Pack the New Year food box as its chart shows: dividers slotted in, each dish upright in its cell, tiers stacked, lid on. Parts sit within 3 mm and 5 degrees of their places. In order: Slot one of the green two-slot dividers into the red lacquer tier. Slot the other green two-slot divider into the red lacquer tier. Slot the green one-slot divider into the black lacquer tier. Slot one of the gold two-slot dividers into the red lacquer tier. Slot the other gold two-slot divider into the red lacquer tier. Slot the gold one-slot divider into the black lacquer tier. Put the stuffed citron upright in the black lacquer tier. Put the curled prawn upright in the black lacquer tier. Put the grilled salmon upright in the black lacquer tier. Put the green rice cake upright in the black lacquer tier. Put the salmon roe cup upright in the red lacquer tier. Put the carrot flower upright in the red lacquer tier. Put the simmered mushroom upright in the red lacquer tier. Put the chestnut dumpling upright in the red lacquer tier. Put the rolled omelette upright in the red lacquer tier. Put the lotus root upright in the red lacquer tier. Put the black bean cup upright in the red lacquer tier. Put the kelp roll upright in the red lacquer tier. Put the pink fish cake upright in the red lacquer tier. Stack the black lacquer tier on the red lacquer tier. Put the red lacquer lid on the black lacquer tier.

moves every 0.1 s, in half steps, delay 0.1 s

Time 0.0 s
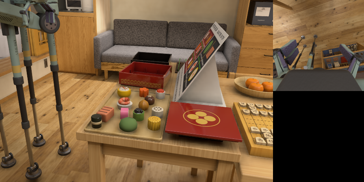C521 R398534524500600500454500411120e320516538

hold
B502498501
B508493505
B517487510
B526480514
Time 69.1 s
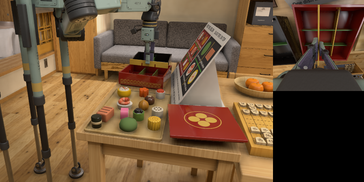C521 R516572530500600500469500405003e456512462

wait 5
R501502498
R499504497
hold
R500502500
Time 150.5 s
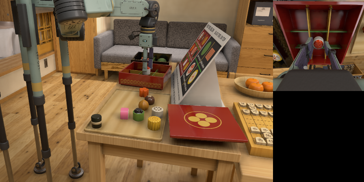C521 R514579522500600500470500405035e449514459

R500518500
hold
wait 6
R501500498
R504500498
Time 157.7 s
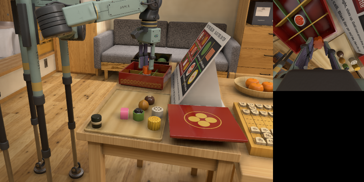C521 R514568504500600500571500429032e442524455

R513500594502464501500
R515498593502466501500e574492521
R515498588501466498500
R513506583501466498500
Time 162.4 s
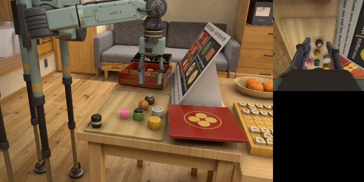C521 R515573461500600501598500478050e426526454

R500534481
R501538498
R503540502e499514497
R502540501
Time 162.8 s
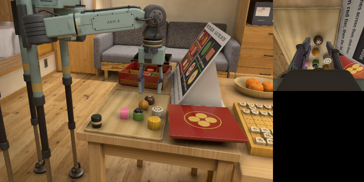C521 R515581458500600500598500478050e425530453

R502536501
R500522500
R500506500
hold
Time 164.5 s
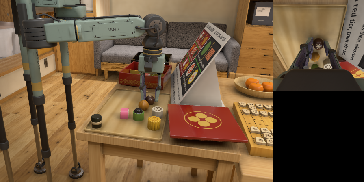C521 R515586458500600500598500479034e425533453

R500500500500500500496
hold
hold
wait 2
R500476500
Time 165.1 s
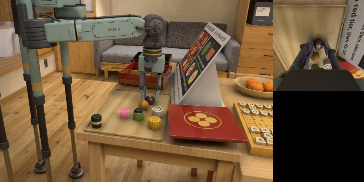C521 R515586458500600500598500479034e425533453

R498450499500504500500
R498428499500514500500e504456505
R502422504500526500500
R507440520500532500500
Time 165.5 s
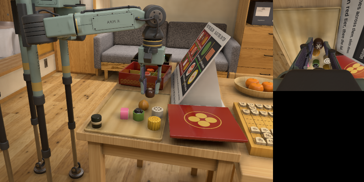C521 R515574458500600500596500472033e426525454

R511472537502534501500
R512492547501536503500e516480505
R510500550500536500500
R513500552500536500500
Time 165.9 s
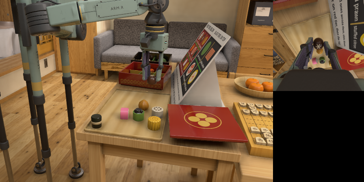C521 R517569466500600500585500448033e429521455

R514500555500536500500
R515500553500536500500e522480506
R515500553501536498500
R515500553503536499500
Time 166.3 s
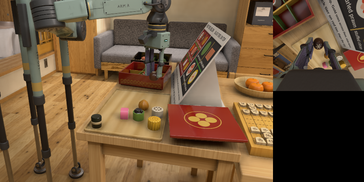C521 R520569478500600499568499427033e434517456

R513500552502536501500
R511500551500536500500e524478510
R510500550500536500500
R510498550500536500500
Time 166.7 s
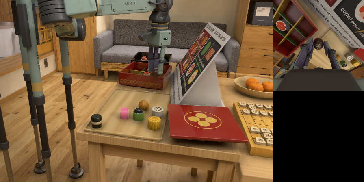C521 R523569489500600500546500411033e439513458

R511498548500536500500
R509498547503536499500
R512498547503536499500e526494506
R512498547500536500500e535506504
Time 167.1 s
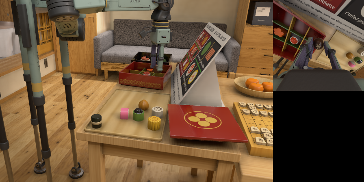C521 R525568501500600500517500401033e445511460

R512500549500536500500
R514502550500536500500
R512502549500536500500e538502511
R511506548500536500500e538518506
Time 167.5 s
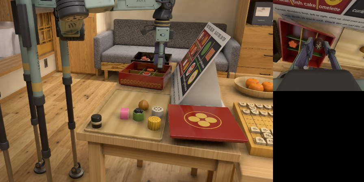C521 R528568510500600500493500400033e453511462

R508514542501534498500
R506524525500526500500
R504534509500516500500
R502536501
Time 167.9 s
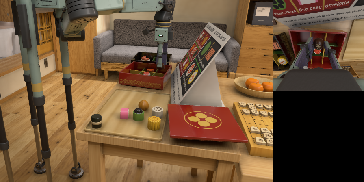C521 R529572517500600500471499404033e458513463

R499532497
R500532500
R499530502
R499518502
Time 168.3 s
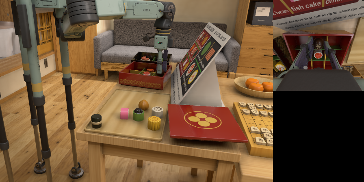C521 R530580517500600500470500405033e458517462

R500506500
hold
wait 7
R501502498
hold
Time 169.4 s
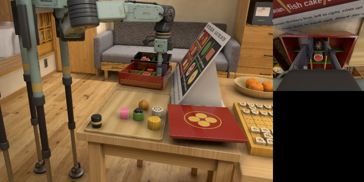C521 R530581517500600500470500405033e458517462

hold
hold
R500500500500500500514
R500500500500500500507
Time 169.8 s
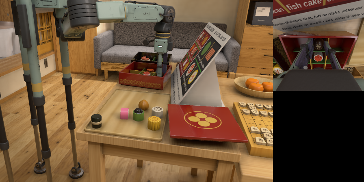C521 R530582517500600500470500405035e458517461

hold
hold
hold
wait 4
R500478500
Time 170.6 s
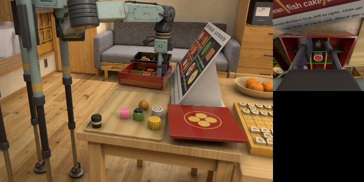C521 R530582517500600500470500405041e458517462

R501456498e493476503
R496448484500496500500
R490454466500490500505
R480472439502486501500
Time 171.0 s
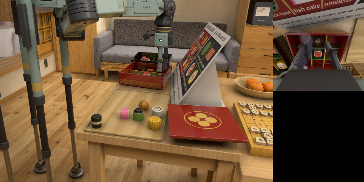C521 R529573515500600500472500404041e455514461

R476490420500484500500e440510480
R475500410500484500500
R474502407499484502500
R475502410499484502500e444516488
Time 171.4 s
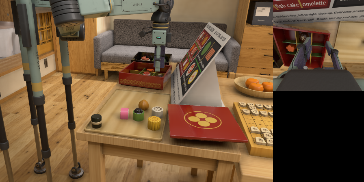C521 R524570497500600500484501401046e441518457

R475502413500484500500
R475500410500484500500
R475500410497484501500e452512495
R474502407497484501500
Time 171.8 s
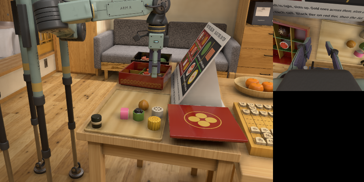C521 R518571478500600501496501400046e430521455

R475502410500484500505e462510498
R473504412500484500500
R473504412498484499500
R477510418497484501497e478512498
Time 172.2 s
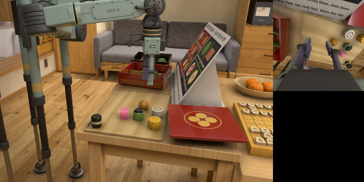C521 R512571458500600501508501400051e422525455

R482520429499486502500
R488530453500490500500
R495536481
R499538497
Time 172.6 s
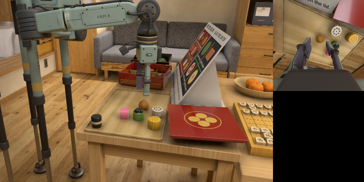C521 R509576446500600501517501402048e420529454

R502538501497500501500e498510499
R502540501
R502534501
R502522501
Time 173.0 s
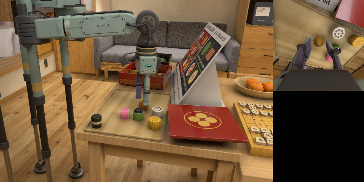C521 R509585446500600500517500402048e420532454

hold
hold
hold
hold
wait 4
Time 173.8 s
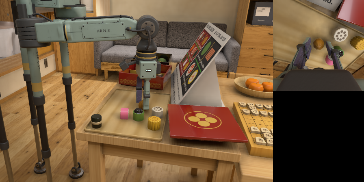C521 R509586446500600500517500402048e420533454

R500500500500500500483
hold
hold
hold
hold
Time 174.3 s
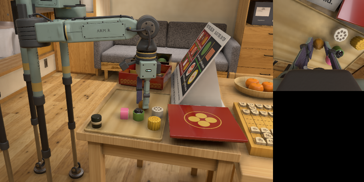C521 R509586446500600500517500402034e420533454

hold
R500500500500500500497
hold
hold
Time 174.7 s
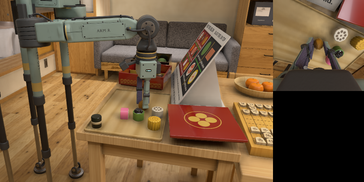C521 R509586446500600500517500402031e420533454

hold
hold
hold
R500480500
R500454500
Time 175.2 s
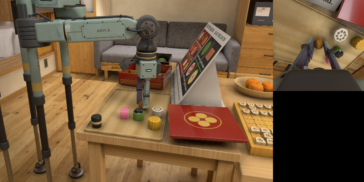C521 R509585446500600500517500401030e420532454

R500430500500498500500e502462504
R500422507500494500500
R508438533500492500500
R517470561500490500500e517482503
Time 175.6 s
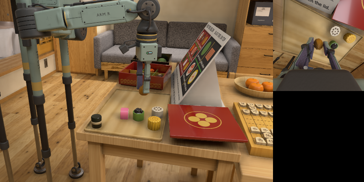C521 R510570448500600500521500402030e421525454

R522488581500488500500
R522496588500488500500e525492501
R523500593502488501500
R524500596502488501500e538490502
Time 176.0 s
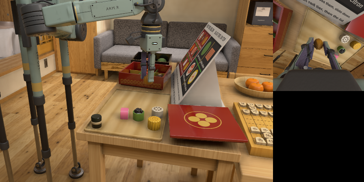C521 R515569467500600499529500404030e427523455

R525498594502488501500
R523496593500488500500
R524498592501488498500e548490505
R525500590503486499500
